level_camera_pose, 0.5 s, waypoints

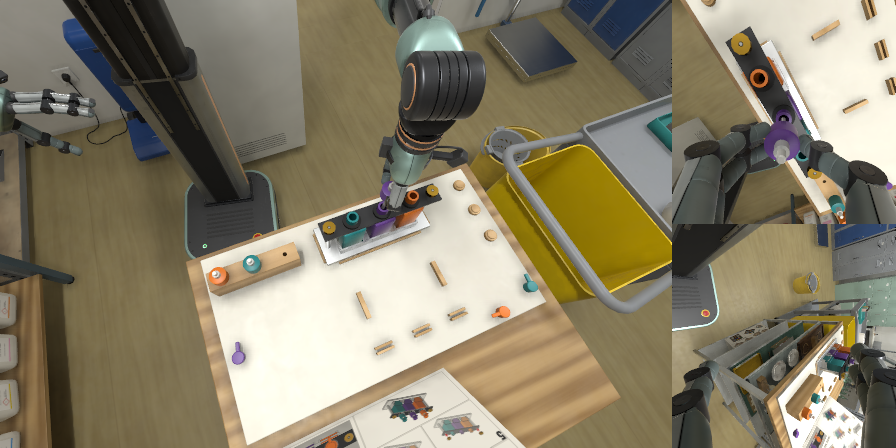R -476 496 392, 74 65 17, 64 -76 11, 126, tips 0 -75 146, 12 74 147, -12 74 147. L 123 475 264, -1 100 1, -16 0 -99, 25, tips 0 21 145, 12 -21 146, -12 -21 146. Base. Camera 692, 5 92 38, 100 -5 0
R381624348574565517564424511126t500500500i500500500m500500500 L531619316499600501484500401025t500500500i500500500m500500500 B500500500

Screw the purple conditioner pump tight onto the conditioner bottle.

L531631316499600500484500401011t500486495i500511497m500512496
